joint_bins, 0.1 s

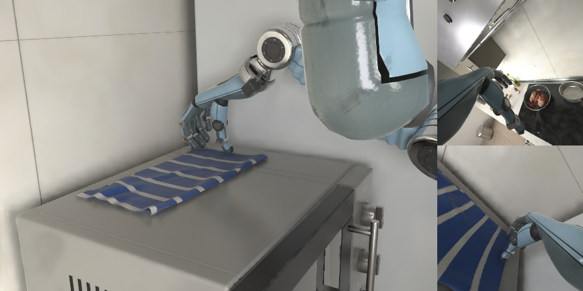R joints 0 57 49 79 29 -75 0, 317 -773 1294, -13 -7 -99, 67 -74 -3, 54, tips 16 56 128, 25 129 127, 7 124 127, -11 125 122, -28 128 107. L joints 97 42 -55 107 61 -101 78, 514 -18 1519, 0 0 -100, -100 0 0, 108, tips 16 -23 126, 25 -155 127, 7 -155 127, -11 -156 122, -28 -156 103. Torso joints 706. Camera 485 45 1523, -21 -94 -27, -98 22 -2

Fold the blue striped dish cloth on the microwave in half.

127 128 128 129 128 127 128 148 128 127 128 128 129 128 128 129 128 128 129 128 128 129 128 128 128 128 128 128 128 128 255 128 128 128 128 128 128 128 128 128 128 128 128 128 128 128 128
